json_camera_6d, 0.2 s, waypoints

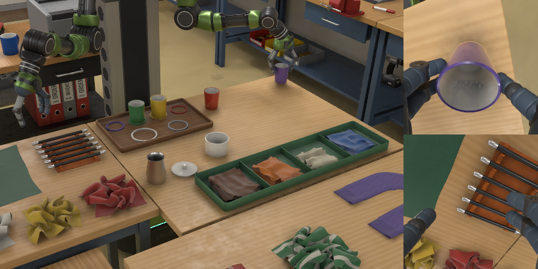R -540 -60 1737, -1 86 50, 48 -44 76, 79, tips 0 -49 145, 12 48 147, -12 48 146. L 347 -283 2341, 0 90 44, 99 -6 11, 52, tips 0 34 145, 12 -34 146, -12 -35 146. Base. Camera 1003, 1 -86 -50
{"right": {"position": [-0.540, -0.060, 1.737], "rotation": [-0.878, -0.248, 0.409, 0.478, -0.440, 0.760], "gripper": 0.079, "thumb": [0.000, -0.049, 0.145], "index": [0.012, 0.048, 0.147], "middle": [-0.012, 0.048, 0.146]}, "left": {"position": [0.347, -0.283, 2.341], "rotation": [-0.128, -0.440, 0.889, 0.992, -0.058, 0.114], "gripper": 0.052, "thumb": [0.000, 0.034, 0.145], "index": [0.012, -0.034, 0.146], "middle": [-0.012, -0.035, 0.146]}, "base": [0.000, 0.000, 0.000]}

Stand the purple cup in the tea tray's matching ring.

{"right": {"position": [-0.540, -0.060, 1.737], "rotation": [-0.878, -0.248, 0.409, 0.478, -0.440, 0.760], "gripper": 0.080, "thumb": [0.000, -0.049, 0.145], "index": [0.012, 0.048, 0.146], "middle": [-0.012, 0.048, 0.146]}, "left": {"position": [0.337, -0.310, 2.314], "rotation": [-0.084, -0.443, 0.892, 0.996, -0.036, 0.076], "gripper": 0.037, "thumb": [0.000, 0.022, 0.142], "index": [0.012, -0.023, 0.144], "middle": [-0.012, -0.023, 0.144]}, "base": [0.000, 0.000, 0.000]}
